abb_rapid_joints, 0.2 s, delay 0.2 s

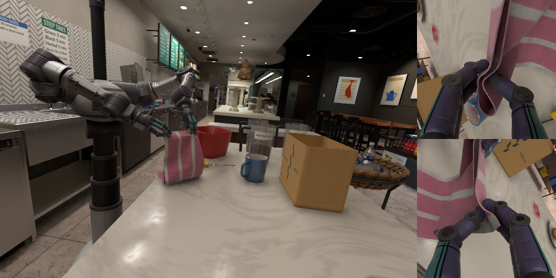R joints 109 5 53 78 -3 1 -19, 454 109 1044, 46 76 -45, 71 -1 71, 0, tips 0 -5 97, 8 1 98, -8 3 98. L joints 132 45 37 107 67 33 -108, 454 204 1044, 70 -11 -71, -71 1 -70, 0, tips 0 4 98, 8 -3 98, -8 -3 98. Torso joints 367. Camera 1007 -164 1176, -76 61 -22, 61 79 8
T_ROB_R: MoveAbsJ [109.2,4.9,53.3,78.3,-3.5,1.2,-19.4], vmax, fine, tool0;
T_ROB_R: g_MoveTo 0.0;
T_ROB_R: Set_thumb [0.0,-4.7,97.2];
T_ROB_R: Set_index [7.6,1.5,97.8];
T_ROB_R: Set_middle [-7.6,2.6,98.2];
T_ROB_L: MoveAbsJ [131.6,45.2,37.0,106.8,67.3,33.2,-108.1], vmax, fine, tool0;
T_ROB_L: g_MoveTo 0.0;
T_ROB_L: Set_thumb [0.0,4.2,97.7];
T_ROB_L: Set_index [7.6,-3.0,98.2];
T_ROB_L: Set_middle [-7.6,-2.9,98.3];
Set_torso [367.2];

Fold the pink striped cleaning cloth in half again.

T_ROB_R: MoveAbsJ [120.2,5.3,51.0,85.6,0.9,1.4,-15.3], vmax, fine, tool0;
T_ROB_R: Set_thumb [0.0,14.4,85.2];
T_ROB_R: Set_index [7.6,-13.8,89.1];
T_ROB_R: Set_middle [-7.6,-14.1,89.1];
T_ROB_L: MoveAbsJ [142.0,47.3,36.2,111.0,78.0,37.6,-115.5], vmax, fine, tool0;
T_ROB_L: Set_thumb [0.0,-16.3,84.9];
T_ROB_L: Set_index [7.6,14.0,88.5];
T_ROB_L: Set_middle [-7.6,13.9,89.3];
